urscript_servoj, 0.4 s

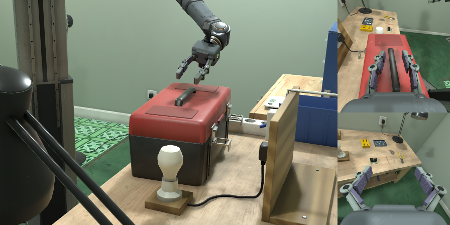R joints -4 14 104 32 -35 144, 607 -223 305, 89 23 -40, 35 -90 26, 106. L joints -22 54 86 134 -50 88, 451 339 249, 57 -71 -41, -73 -67 16, 44. Torso joints 939. Camera 1635 -215 541, -88 37 -30, 38 93 2
servoj([-0.0678, 0.2423, 1.8141, 0.5575, -0.6069, 2.5176]) # right
rq_move(0) # right
servoj([-0.3777, 0.9483, 1.4982, 2.3369, -0.8723, 1.5350]) # left
rq_move(149) # left
set_torso([0.939])

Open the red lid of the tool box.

servoj([-0.4284, 0.9157, 1.5507, 2.3786, -0.7364, 1.6030]) # left
